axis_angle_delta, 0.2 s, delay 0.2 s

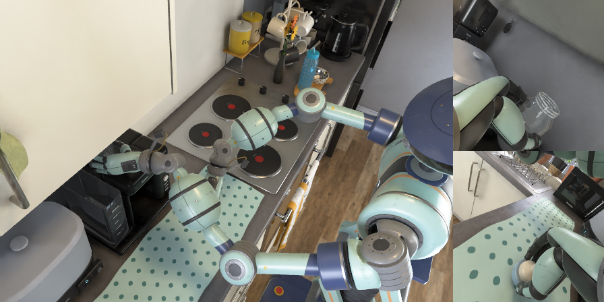R 552 136 955, 0 0 -100, -18 98 0, 43, tips 15 18 124, 21 74 125, 4 78 125, -13 70 122. L 841 286 1218, 92 -30 -24, -31 -95 -1, 51, tips 14 -14 124, 21 -80 125, 4 -80 125, -13 -80 121. Camera 218 770 1985, 30 -63 -72, -86 -50 7

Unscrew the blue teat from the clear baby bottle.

right position: 0.1 0.0 -1.9; rotation: 0.04 0.29 -0.96 0.3; gripper: 2.8; thumb: 0.2 3.1 -0.9; index: -0.1 -1.8 -0.4; middle: 0.1 -1.3 -0.4; ring: 0.1 0.0 0.0
left position: 0.1 0.0 -0.3; rotation: -0.22 0.96 0.16 0.3; gripper: 3.7; thumb: 0.3 -4.6 -1.6; index: 0.0 2.6 -0.5; middle: 0.0 1.4 -0.3; ring: 0.0 0.7 -0.1
